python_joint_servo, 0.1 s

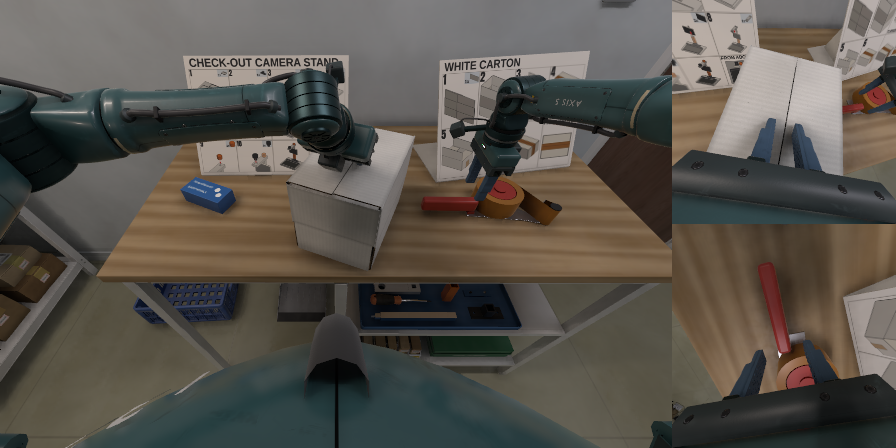R joints 98 31 -125 52 -64 71 103, 604 -323 934, 0 1 -100, 100 0 0, 52. L joints 91 21 -90 101 53 -68 65, 547 -27 1054, 62 -26 -74, -39 -92 0, 24. Torso joints 429. Base. Head 0 48. Camera 107 0 1355, 67 0 -74, 0 -100 0
right.servo_j([1.711, 0.544, -2.188, 0.899, -1.109, 1.235, 1.804])
right.gripper.move(0.052)
left.servo_j([1.583, 0.359, -1.576, 1.755, 0.931, -1.195, 1.130])
left.gripper.move(0.024)
torso.move(0.429)
base.move(0.000, 0.000, 0.000)
head.move(0.002, 0.839)

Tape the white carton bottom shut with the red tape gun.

right.servo_j([1.679, 0.530, -2.191, 0.880, -1.117, 1.212, 1.807])
left.servo_j([1.577, 0.357, -1.579, 1.747, 0.935, -1.190, 1.126])
